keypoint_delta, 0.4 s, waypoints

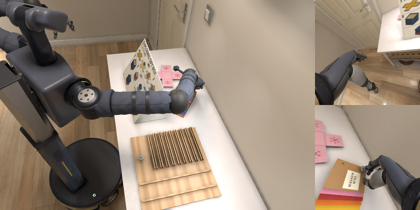R 269 918 871, 0 100 0, 67 0 74, 13, tips 15 30 124, 24 58 125, 7 58 125, -10 40 66, -21 39 59. L -501 720 1096, 0 100 0, -66 0 -75, 96, tips 15 12 123, 21 -106 124, 4 -106 125, -13 -107 122, -28 -104 102. Base. Camera 1002, 5 78 63, 100 -6 0

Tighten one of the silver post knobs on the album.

R491499482514500507487500494t500506500i500492500m500492500r500500500l500500500 L499500501 B500500500
